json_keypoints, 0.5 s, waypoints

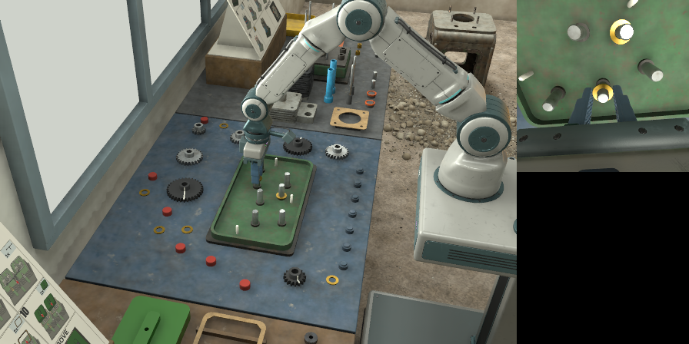R 594 -17 43, 0 0 -100, 0 100 0, 28. Base. Camera 282 1265 1039, 19 -78 -60, -97 -24 1
{"arm": {"points": [593.8, -17.2, 162.9, 593.7, -41.2, 42.9, 593.7, 6.7, 42.9]}, "base": [0.0, 0.0, 0.000]}

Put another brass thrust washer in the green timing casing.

{"arm": {"points": [593.8, -17.2, 149.4, 593.9, -38.6, 29.4, 593.9, 4.3, 29.4]}, "base": [0.1, 0.0, 0.000]}
